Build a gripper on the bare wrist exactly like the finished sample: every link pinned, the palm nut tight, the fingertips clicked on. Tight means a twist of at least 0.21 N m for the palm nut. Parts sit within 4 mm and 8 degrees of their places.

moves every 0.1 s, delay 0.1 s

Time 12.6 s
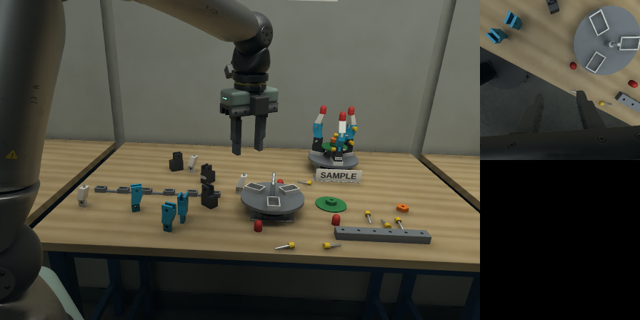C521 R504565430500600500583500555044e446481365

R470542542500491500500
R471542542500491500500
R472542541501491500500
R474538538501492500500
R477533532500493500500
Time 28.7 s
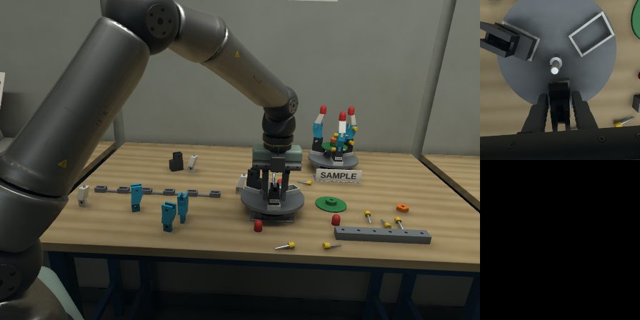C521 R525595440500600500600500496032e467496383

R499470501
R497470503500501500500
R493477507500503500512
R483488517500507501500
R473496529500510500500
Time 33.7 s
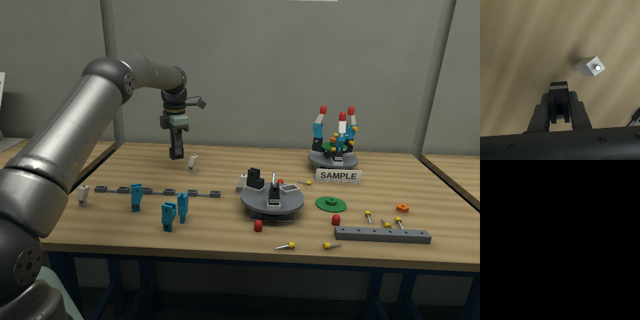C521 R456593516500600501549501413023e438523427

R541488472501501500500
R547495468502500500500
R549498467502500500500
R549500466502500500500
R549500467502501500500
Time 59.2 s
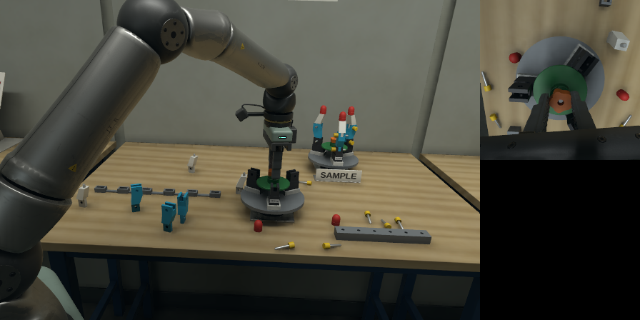C521 R526586453500600501515499599029e469500388

R499500500500551500500
R500500500500551500500
R500500500500551500500
R500500500500552500500
R500500500500552500500e489501511
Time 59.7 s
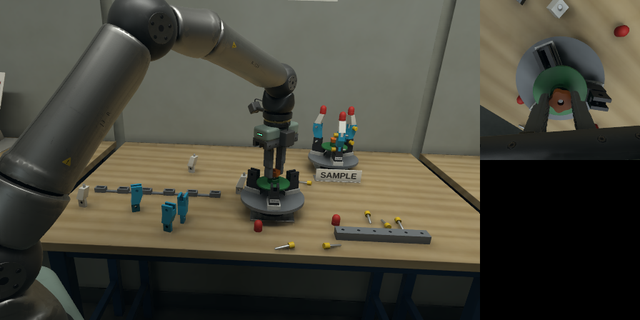C521 R525586453500600500586499551029e464499392

R500500501500551500500
R500500501500551500500
R500500501500552500500
R500500500500552500500
R500500500500551500500
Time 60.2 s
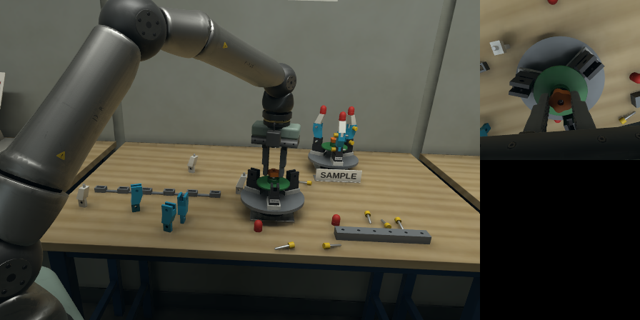C521 R525586453501600500589499455029e459500398

R500500500500551500500
R500500500500552500500
R500500500500552500500
R500500500501552500500e490504511
R500500500500552500500
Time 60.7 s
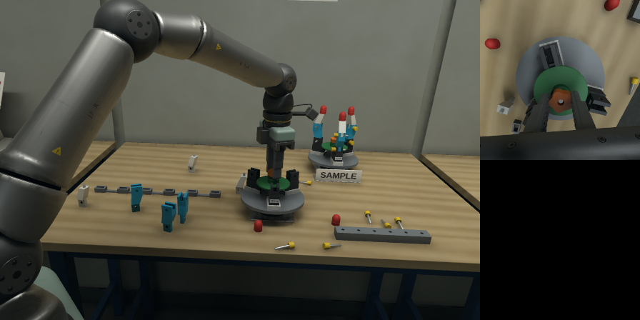C521 R525586453500600500512499401029e455502403

R500500500500551500500
R500500500500551500500
R500500500500551500500
R500500500500552500500
R500500500500552500500
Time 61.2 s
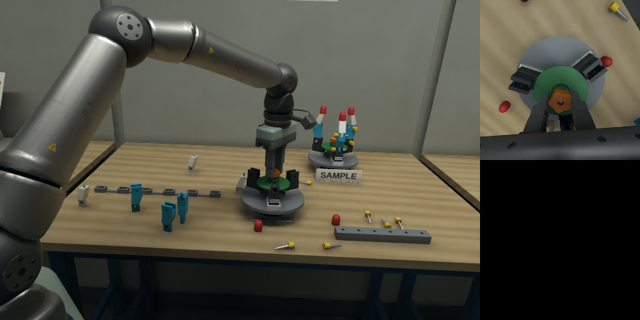C521 R526586453500600500424500435029e451505408

R500500500500551500500
R500500500500551500500e491508512
R500500500500548500500
R500500500500541500500
R500500500500528500500
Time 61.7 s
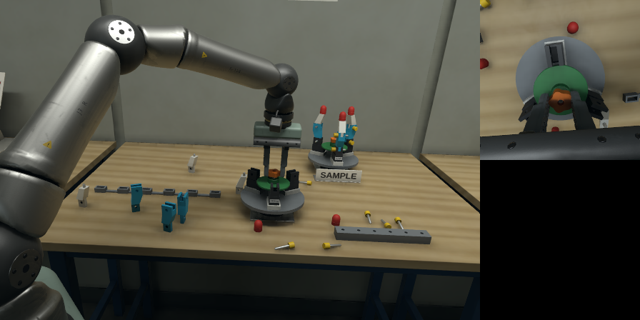C521 R526586453499600500403499524029e447509414

R500500500500515500500
R500500500500506500500
hold
hold
R500500500500500500511
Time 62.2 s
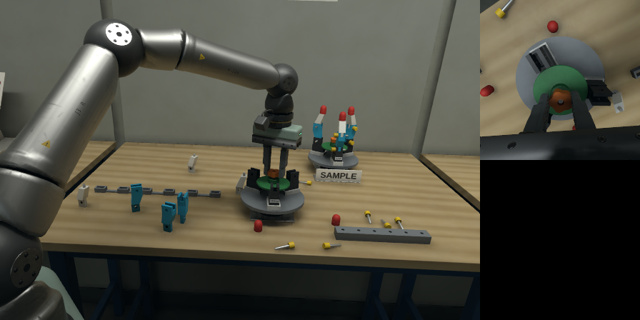C521 R526586453500600500410500544029e446509415

hold
hold
hold
hold
R500500500500496500500
R500500500500489500500
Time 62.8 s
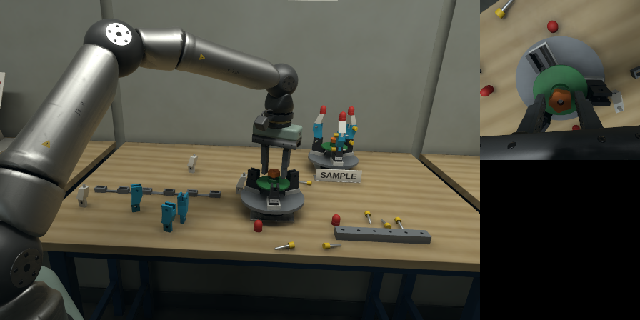C521 R526586453500600500409500542040e446509414

R500500500500474500500
R500500500500460500500
R500500500500451500500
R500500501500446500500
R499500501500443500500e506494491
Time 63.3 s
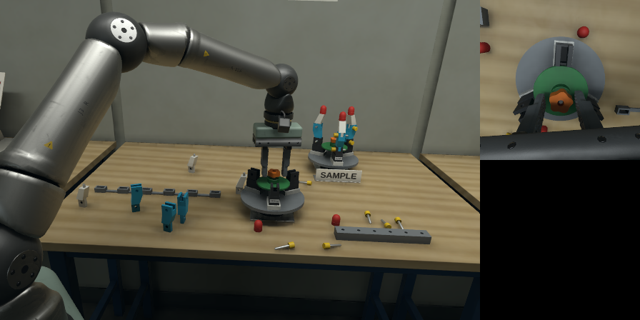C521 R526586453500600500406500467040e450506410

R499500500500443500500
R499500500500444500500
R500499500500443500500
R500500501500443500500
R500500501500444500500
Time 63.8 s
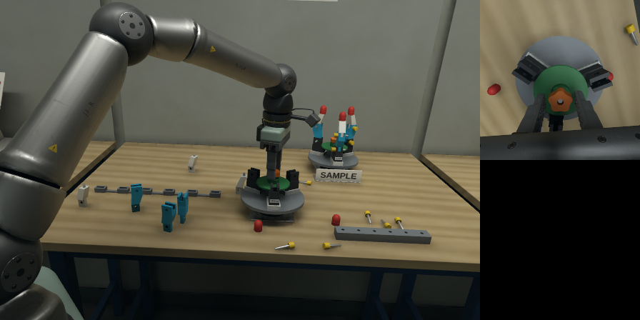C521 R525586454500600500486500401040e454503404

R499500500500444500500
R499500499500443500500
R500500499500443500500
R500500500500444500500
R500500500500444500500e507498493
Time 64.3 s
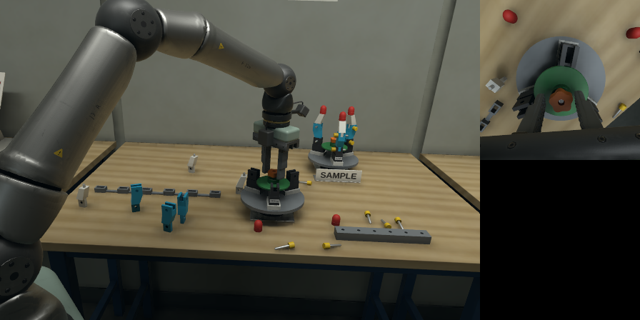C521 R525586454500600500581500442040e459500397

R500499499500444500500
R499500500500444500500
R500500499500443500500
R500500500500443500500
R501500500500444500500
